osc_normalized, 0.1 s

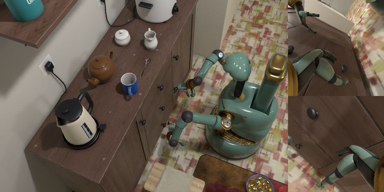R 394 37 405, 0 0 -100, 100 0 0, 81, tips 13 -10 103, 18 89 104, 3 90 105. L 401 245 248, 39 -22 -89, -28 90 -34, 62, tips 13 -2 104, 18 -77 105, 4 -77 105. Camera 16 1059 2068, 30 -46 -84, -90 -42 -10

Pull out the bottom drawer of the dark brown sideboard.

[0.000, 0.000, 0.000, 0.000, 0.000, 0.000, -1.00, 0.000, 0.000, 0.000, 0.000, 0.000, 0.000, 0.000, 0.000, 0.000, 0.075, -0.062, -0.053, -0.005, -0.050, -0.114, -0.54, 0.000, 0.000, 0.000, 0.000, 0.000, 0.000, 0.000, 0.000, 0.000]
